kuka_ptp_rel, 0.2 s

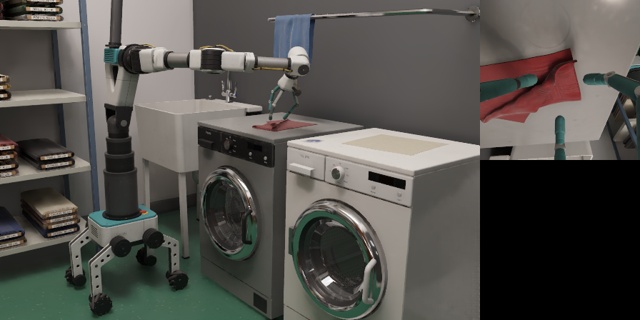R joints 102 75 -102 48 -59 99 10, 515 -570 923, 0 48 -88, -82 51 28, 72, tips 0 -42 199, 37 22 200, -37 21 200. Torso joints 279. Base. Camera -954 -2277 1242, 58 78 -23, 80 -60 0

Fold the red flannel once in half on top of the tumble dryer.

PTP_REL {A1 3.29, A2 2.24, A3 0.53, A4 8.33, A5 -6.44, A6 -2.18, A7 10.44}
GRIP(72.1)
